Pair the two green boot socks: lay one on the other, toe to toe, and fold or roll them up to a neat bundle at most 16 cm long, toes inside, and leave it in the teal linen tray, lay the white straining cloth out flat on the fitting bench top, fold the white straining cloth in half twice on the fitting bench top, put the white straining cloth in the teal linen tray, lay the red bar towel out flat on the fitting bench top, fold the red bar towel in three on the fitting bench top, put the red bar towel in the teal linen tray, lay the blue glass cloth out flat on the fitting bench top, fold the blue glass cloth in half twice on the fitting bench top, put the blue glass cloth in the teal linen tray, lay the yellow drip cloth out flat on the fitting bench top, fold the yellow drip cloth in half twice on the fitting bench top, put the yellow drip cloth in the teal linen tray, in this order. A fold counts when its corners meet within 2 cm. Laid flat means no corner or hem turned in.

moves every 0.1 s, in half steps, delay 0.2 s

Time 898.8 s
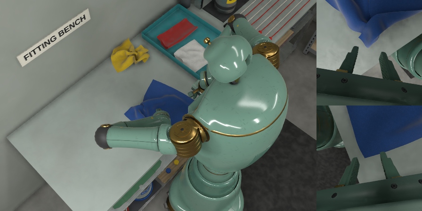C561 R560881467491600502427493568046e606790515 L506881413493600503598507482046e463789370

R502458509502500496497 L491456502496520501500
R500462513502498496500 L490458503496520501497
R496462515501498494500 L485462504496520501500
R493462520 L482464509497520500500
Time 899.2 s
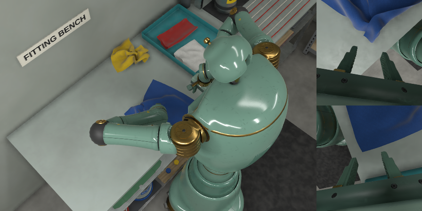C561 R559870469494600501427495569048e606781517 L503870414495600502595506468051e461779369

R491464524502500496500 L478466514497520500500
R488468527502500496500 L476466515496520501500
R484470529502500496500 L476468515496518501500
R483470530501500494500e482468499 L475470516497518500500
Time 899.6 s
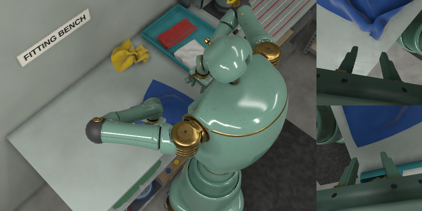C561 R556861474496600501427497568048e607772519 L498861417496600502589504455048e459770367

R481472532 L470470517498520501500
R478474534 L466470521498520501500
R478474537502500496500 L464472525497518500500e504484519
R479476536 L463474528497518500500
